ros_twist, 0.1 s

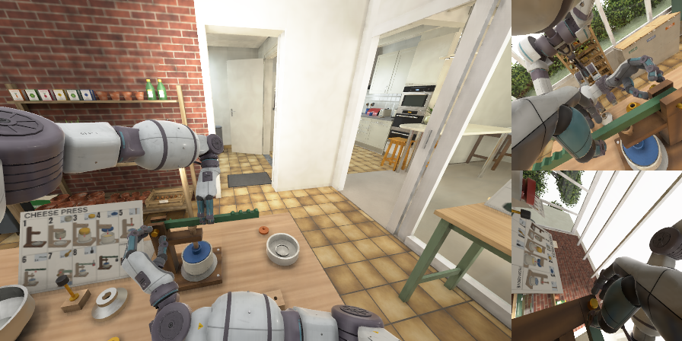R 689 230 253, 100 2 3, -3 70 71, 33, tips 21 31 153, 33 84 154, 9 84 154. L 743 61 276, -3 1 -100, 100 3 -3, 35, tips 22 -31 153, 34 -86 154, 9 -86 154. Base. Camera 218 -17 673, 90 -17 -41, -18 -98 0

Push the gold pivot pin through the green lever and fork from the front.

right_twist: {linear: {x: -0.141, y: -0.003, z: 0.010}, angular: {x: 0.00, y: 0.00, z: 0.00}}
right_gripper: {position: 0.033}
right_thumb: {thumb_x: -0.004, thumb_y: -0.042, thumb_z: 0.009}
right_index: {index_x: 0.005, index_y: 0.031, index_z: 0.004}
right_middle: {middle_x: 0.000, middle_y: 0.025, middle_z: 0.007}
left_twist: {linear: {x: -0.035, y: 0.056, z: 0.145}, angular: {x: 0.02, y: -0.13, z: 0.17}}
left_gripper: {position: 0.035}
left_thumb: {thumb_x: 0.000, thumb_y: 0.000, thumb_z: 0.000}
left_index: {index_x: 0.000, index_y: 0.000, index_z: 0.000}
left_middle: {middle_x: 0.000, middle_y: 0.000, middle_z: 0.000}
cmd_vel: {linear: {x: 0.000, y: 0.000}, angular: {z: 0.00}}
